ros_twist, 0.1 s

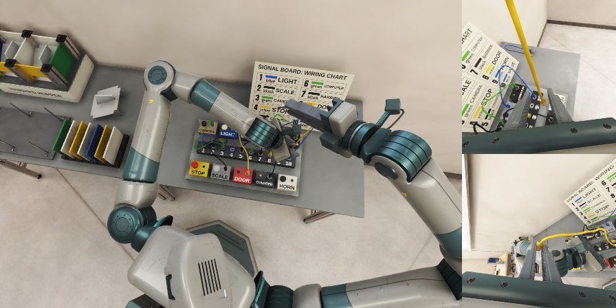R 507 -22 608, 31 81 -50, -1 -53 -85, 13. L 563 -77 282, 39 -41 -82, -73 -69 0, 41. Base. Camera 150 -52 1157, 30 17 -94, 49 -87 0

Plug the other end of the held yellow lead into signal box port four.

right_twist: {linear: {x: -0.003, y: 0.006, z: 0.001}, angular: {x: 0.00, y: 0.00, z: 0.00}}
right_gripper: {position: 0.000}
left_twist: {linear: {x: 0.024, y: 0.058, z: -0.007}, angular: {x: 0.00, y: 0.00, z: 0.00}}
left_gripper: {position: 0.019}
cmd_vel: {linear: {x: 0.000, y: 0.000}, angular: {z: 0.00}}
